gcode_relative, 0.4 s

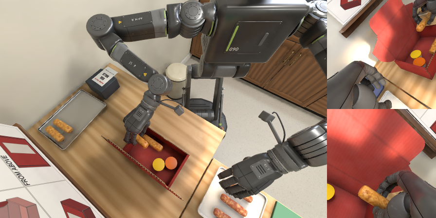R 403 -423 982, 24 -19 -95, 73 -61 30, 23, tips 15 29 124, 23 67 124, 7 67 124, -10 43 56, -22 42 51. L 534 -121 1034, 7 -16 -98, -42 89 -17, 32, tips 15 -23 124, 21 -70 125, 4 -71 125, -12 -71 122, -28 -73 110. Base. Camera 581 -317 1539, -48 -1 -88, -1 100 -1

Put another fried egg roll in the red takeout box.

T1 G91 G1 X19.2 Y22.1 Z-3.4 A-2.0 B-1.7 C3.8 S8.5
T2 G91 G1 X0.4 Y0.0 Z-0.2 A0.0 B0.0 C0.0 S32.8
